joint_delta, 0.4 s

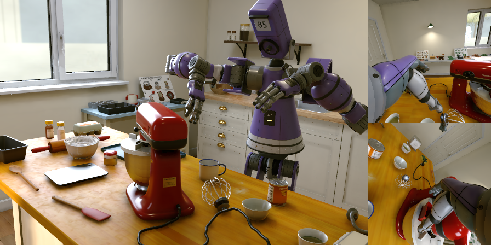R joints 112 52 -95 109 71 -61 14, 514 -164 284, 26 -26 -93, 73 68 1, 94, tips 15 -8 124, 24 101 126, 6 101 125, -10 41 66. L joints 69 44 -36 107 54 -65 56, 559 127 367, 32 -54 -78, -94 -6 -34, 96, tips 15 12 123, 21 -105 125, 4 -106 126, -12 -107 122. Torso joints 536. Base. Camera 1708 510 587, -84 -49 -23, -51 86 3

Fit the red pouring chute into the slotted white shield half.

R567471511584495385624502t500496499i500505499m500505500r500500499 L497499498497499502499500t500501500i500499499m500500500r499500500 T501 B500500500
